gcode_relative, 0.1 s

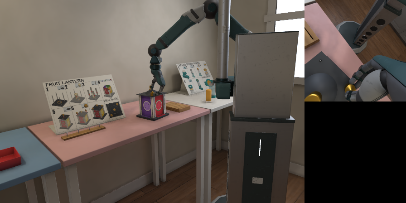R 49 551 174, 26 54 -80, -34 -73 -60, 17, tips 15 32 124, 21 62 125, 4 64 126. Base. Camera -1225 225 437, 94 25 -24, 25 -97 -4

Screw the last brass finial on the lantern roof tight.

G91 G1 X-1.4 Y0.6 Z0.1 A0.2 B-0.1 C-10.6 S11.5
M100 (thumb) 0.0 1.1 0.0
M100 (index) 0.0 1.4 0.1
